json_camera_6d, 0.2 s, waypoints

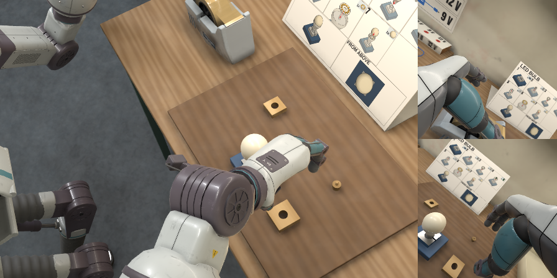R 136 73 839, 29 40 87, 71 -70 9, 80, tips 21 8 153, 34 108 155, 9 108 154. L -46 -423 1144, 80 60 -3, -55 70 -46, 119, tips 21 13 152, 30 -130 154, 6 -130 154. Camera 957, -14 -52 -84
{"right": {"position": [0.136, 0.073, 0.839], "rotation": [-0.643, -0.591, 0.487, 0.710, -0.699, 0.089], "gripper": 0.080, "thumb": [0.021, 0.008, 0.153], "index": [0.034, 0.108, 0.155], "middle": [0.009, 0.108, 0.154]}, "left": {"position": [-0.046, -0.423, 1.144], "rotation": [0.257, -0.385, -0.886, -0.545, 0.699, -0.462], "gripper": 0.119, "thumb": [0.021, 0.013, 0.152], "index": [0.030, -0.130, 0.154], "middle": [0.006, -0.130, 0.154]}}

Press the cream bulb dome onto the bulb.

{"right": {"position": [0.162, 0.119, 0.805], "rotation": [-0.562, -0.658, 0.502, 0.735, -0.675, -0.062], "gripper": 0.080, "thumb": [0.021, 0.008, 0.153], "index": [0.034, 0.108, 0.155], "middle": [0.009, 0.108, 0.154]}, "left": {"position": [-0.046, -0.423, 1.144], "rotation": [0.258, -0.385, -0.886, -0.544, 0.700, -0.463], "gripper": 0.119, "thumb": [0.021, 0.013, 0.152], "index": [0.030, -0.130, 0.154], "middle": [0.006, -0.130, 0.154]}}
